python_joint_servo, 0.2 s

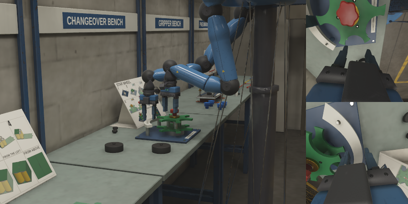R joints -46 35 52 0 -86 -55, 465 178 96, 0 0 -100, 98 18 0, 46. L joints 7 -21 133 0 -111 -103, 291 241 162, 0 0 -100, -99 11 0, 55. Torso joints 791. Base. Camera -786 2050 571, 54 -82 -17, -84 -55 -1
right.servo_j([-0.798, 0.603, 0.902, -0.001, -1.506, -0.954])
right.gripper.move(0.046)
left.servo_j([0.118, -0.371, 2.315, 0.000, -1.944, -1.801])
left.gripper.move(0.055)
torso.move(0.791)
base.move(0.000, 0.000, 0.000)

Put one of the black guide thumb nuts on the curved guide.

right.servo_j([-0.772, 0.537, 1.094, -0.001, -1.631, -0.852])
left.servo_j([0.118, -0.360, 2.305, 0.004, -1.943, -1.791])
